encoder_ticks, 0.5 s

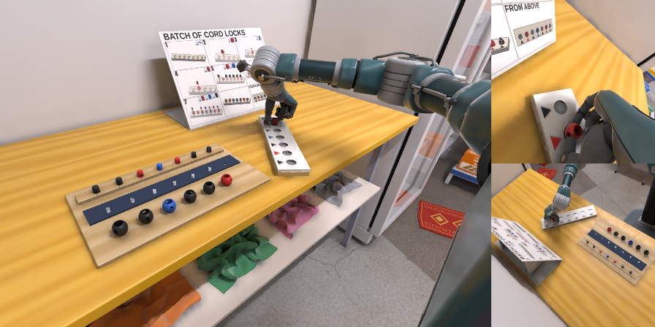R joints 84 50 -85 76 -127 102 -67, 614 -392 21, 4 4 -100, 1 -100 -4, 10, tips 18 29 107, 18 64 108, 6 44 65, -10 42 57, -22 41 53. Torso joints 529. Base. Camera 138 249 367, 57 -62 -53, -71 -70 4
3001,2621,1084,2917,606,3208,1285,10,18,29,107,18,64,108,6,44,65,-10,42,57,-22,41,53,529,0,0,2048

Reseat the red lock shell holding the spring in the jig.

2997,2621,1083,2918,604,3204,1289,0,18,31,105,18,59,106,6,44,65,-10,42,57,-21,40,53,529,0,0,2048
